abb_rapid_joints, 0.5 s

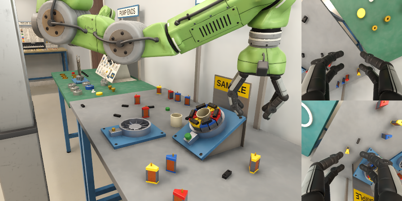R joints 46 -19 83 52 125 153 -56, 389 -463 1080, 11 9 -99, -64 77 0, 40, tips 18 -28 146, 18 28 146, -18 28 146, -18 -28 146. L joints 45 -20 83 52 125 152 -55, 391 459 1081, 10 -9 -99, 64 77 0, 39, tips 18 28 147, 18 -28 146, -18 -28 146, -18 27 146. Torso joints 847. Base. Camera -62 -785 1263, 46 83 -31, 88 -48 -1
T_ROB_R: MoveAbsJ [45.9,-19.4,82.6,52.3,124.7,153.0,-56.2], vmax, fine, tool0;
T_ROB_R: g_MoveTo 39.5;
T_ROB_R: Set_thumb [18.4,-27.9,146.3];
T_ROB_R: Set_index [18.4,27.7,146.4];
T_ROB_R: Set_middle [-18.4,27.7,146.4];
T_ROB_R: Set_ring [-18.4,-27.7,146.4];
T_ROB_L: MoveAbsJ [45.3,-19.7,83.2,51.8,124.9,152.2,-55.4], vmax, fine, tool0;
T_ROB_L: g_MoveTo 39.4;
T_ROB_L: Set_thumb [18.4,27.8,146.6];
T_ROB_L: Set_index [18.4,-27.7,146.4];
T_ROB_L: Set_middle [-18.4,-27.7,146.4];
T_ROB_L: Set_ring [-18.4,27.4,146.5];
Set_torso [847.5];
Set_base [0.0,0.0,0.0];

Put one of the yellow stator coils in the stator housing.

T_ROB_R: MoveAbsJ [44.3,-18.1,80.6,51.1,126.7,150.0,-60.9], vmax, fine, tool0;
T_ROB_R: g_MoveTo 39.8;
T_ROB_R: Set_thumb [18.4,-28.1,146.4];
T_ROB_R: Set_index [18.4,28.0,146.5];
T_ROB_R: Set_middle [-18.4,28.0,146.5];
T_ROB_R: Set_ring [-18.4,-28.0,146.5];
T_ROB_L: MoveAbsJ [45.3,-19.6,83.1,51.8,124.9,152.2,-55.3], vmax, fine, tool0;
T_ROB_L: g_MoveTo 40.0;
T_ROB_L: Set_thumb [18.4,27.6,146.3];
T_ROB_L: Set_index [18.4,-28.5,146.6];
T_ROB_L: Set_middle [-18.4,-28.5,146.6];
T_ROB_L: Set_ring [-18.4,27.8,146.6];
